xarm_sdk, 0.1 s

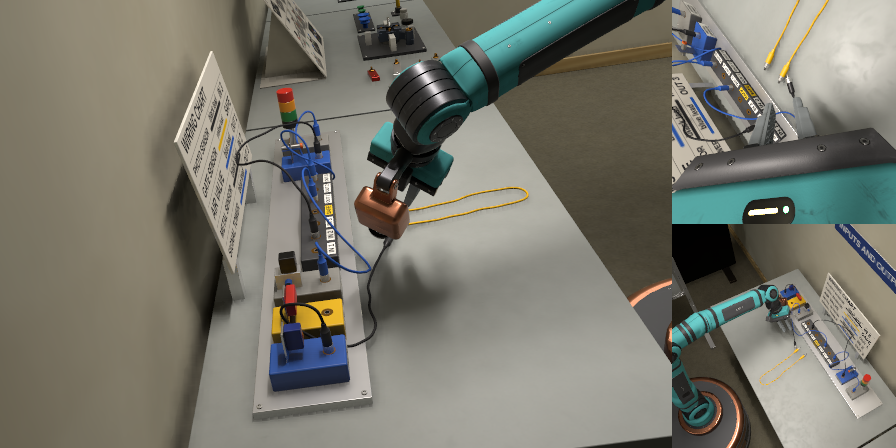R 644 -170 121, 0 -56 -83, -60 66 -44, 26. Camera 1005 703 627, -24 -83 -50, -93 35 -14
arm.set_servo_cartesian([643.6, -170.0, 120.5, -151.8, -19.9, -148.0])
arm.set_gripper_position(200)

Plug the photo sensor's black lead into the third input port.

arm.set_servo_cartesian([641.4, -189.8, 108.1, -162.6, -25.3, -138.5])
